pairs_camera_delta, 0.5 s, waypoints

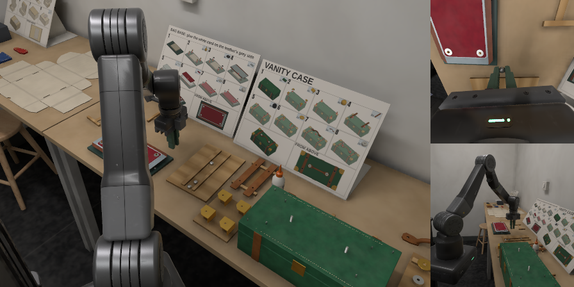R -135 -1 1218, 0 77 64, 52 -55 66, 12. Base. Camera 834, 0 -77 -64

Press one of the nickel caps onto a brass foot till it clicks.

position x=-199 y=-22 z=+27 rotation rx=+0.1 ry=-3.7 rz=-2.8 grip=-12 | base forward=+0 left=+0 turn_left=+0.0
